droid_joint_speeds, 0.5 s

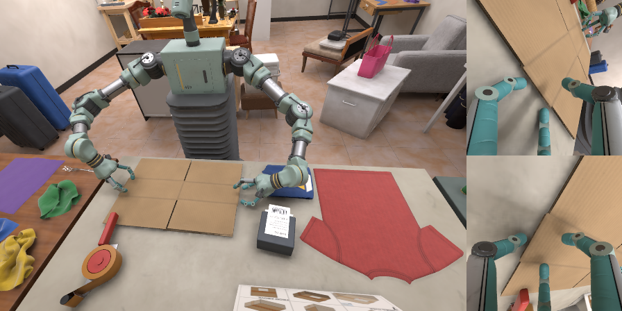R joints 61 56 -68 89 -113 90 94, 508 -301 832, 2 37 -93, 5 93 37, 63, tips 0 -40 147, 34 20 146, -34 20 146. L joints 57 48 -71 63 -71 86 -122, 527 233 829, -4 -85 -53, -2 -53 85, 64, tips 0 40 147, 35 -20 146, -34 -20 147. Torso joints 352. Base. Camera 1032 293 1561, -70 -11 -71, -9 99 -7

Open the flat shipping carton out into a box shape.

[-0.01, -0.01, 0.00, -0.02, 0.00, -0.02, -0.01, 0.56, 0.000, 0.000, 0.000, 0.000, 0.000, 0.000, 0.000, 0.000, 0.000, 0.00, 0.00, 0.00, 0.00, 0.00, 0.00, 0.00, 0.55, 0.000, 0.000, 0.000, 0.000, 0.000, 0.000, 0.000, 0.000, 0.000, 0.000, 0.000, 0.000, 0.000]
